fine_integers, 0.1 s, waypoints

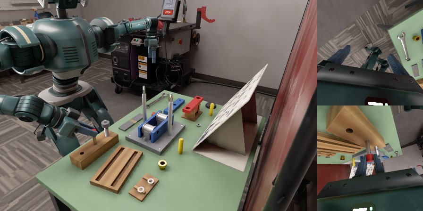R 396 -219 98, 32 67 -67, -91 42 0, 21. L 210 430 181, 0 0 -100, 71 -71 0, 110. Base. Camera 897 -572 522, -47 74 -49, 84 54 1
39598,-21908,9824,-12746,20017,5635,2092,21029,42971,18134,28983,12028,25,11000,0,0,0

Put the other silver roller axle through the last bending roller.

39597,-21908,10424,-12735,20025,5633,42,21066,42965,18157,29100,11834,-17,11000,-46,-18,0
